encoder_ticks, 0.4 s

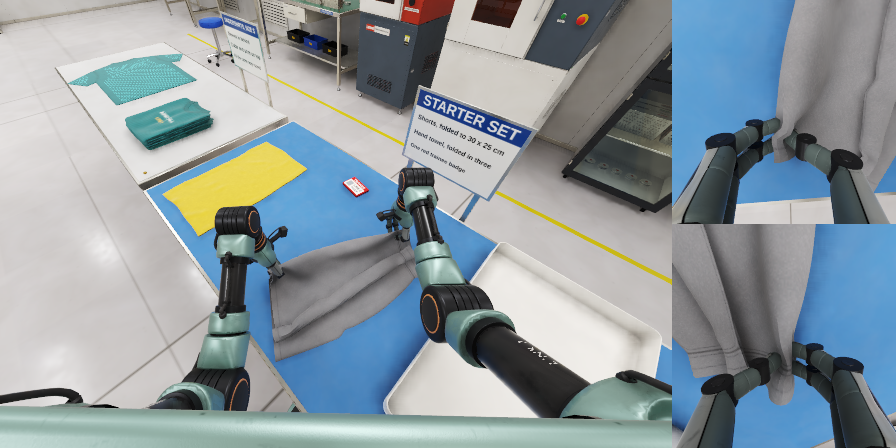R joints 37 -6 63 -4 -96 -16, 614 -182 57, 5 2 -100, 94 33 5, 6, tips 0 -11 143, 12 12 145, -12 13 145. L joints 10 -5 105 3 -110 43, 473 177 70, 7 -15 -99, -76 -65 5, 2, tips 0 8 143, 12 -11 145, -12 -11 145. Torso joints 759. Base. Head 1 51. Camera 130 2 714, 62 1 -78, 2 -100 0
2464,1980,2763,2003,950,1861,6,0,-11,143,12,12,145,-12,13,145,2162,1986,3238,2084,791,2537,2,0,8,143,12,-11,145,-12,-11,145,759,0,0,2048,2060,2633

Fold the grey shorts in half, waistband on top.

2434,1988,2876,2017,894,1848,0,0,5,135,12,-2,139,-12,-1,139,2138,2010,3318,2170,778,2518,0,0,-7,135,12,2,140,-12,4,139,759,0,0,2048,2060,2633
